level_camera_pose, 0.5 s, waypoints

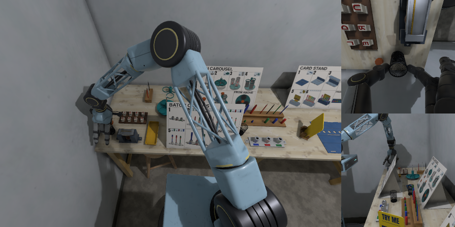R -381 800 492, -12 99 1, -7 0 -100, 43, tips 0 -34 176, 30 110 168, 0 32 178, -30 110 168. Camera 898, 0 81 59, 100 0 0
R405700373488599501493500400043t500500500i500500500m500500500r500500500

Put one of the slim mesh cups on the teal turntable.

R415685386488599502482500402029t500507498i500489507m500489498r500489507
